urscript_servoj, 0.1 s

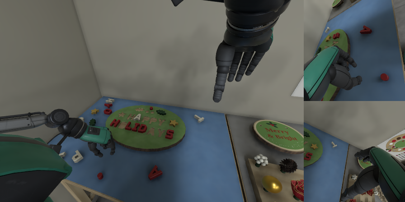R joints 119 14 -78 99 -101 100 -98, 425 67 381, 0 0 -100, 100 0 0, 96, tips 15 -12 123, 21 106 124, 4 106 125, -13 107 122, -28 104 102. L joints 76 124 -97 130 118 -40 -60, 267 392 73, 1 1 -100, -71 71 0, 14, tips 15 -27 125, 15 -68 126, 6 -44 74, -10 -41 66, -21 -39 59. Torso joints 286. Base. Head 33 29. Camera 113 50 521, 69 48 -55, 55 -84 -4
servoj([2.0757, 0.2499, -1.3660, 1.7271, -1.7601, 1.7494, -1.7050]) # right
rq_move(0) # right
set_thumb([0.015, -0.012, 0.123]) # right
set_index([0.021, 0.106, 0.124]) # right
set_middle([0.004, 0.106, 0.125]) # right
set_ring([-0.013, 0.107, 0.122]) # right
set_little([-0.028, 0.104, 0.102]) # right
servoj([1.3233, 2.1594, -1.7007, 2.2640, 2.0509, -0.6903, -1.0526]) # left
rq_move(217) # left
set_thumb([0.015, -0.027, 0.125]) # left
set_index([0.015, -0.068, 0.126]) # left
set_middle([0.006, -0.044, 0.074]) # left
set_ring([-0.010, -0.041, 0.066]) # left
set_little([-0.021, -0.039, 0.059]) # left
set_torso([0.286])
set_base([0.000, 0.000, 0.0000])
set_head([0.5805, 0.5115])

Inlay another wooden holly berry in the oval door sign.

servoj([2.0754, 0.2481, -1.3675, 1.7239, -1.7618, 1.7484, -1.7066]) # right
servoj([1.3397, 2.2395, -1.7852, 2.2893, 2.1046, -0.7520, -1.2599]) # left
rq_move(218) # left
set_thumb([0.016, -0.027, 0.125]) # left
set_middle([0.006, -0.043, 0.074]) # left
set_base([0.000, 0.000, -0.0002])
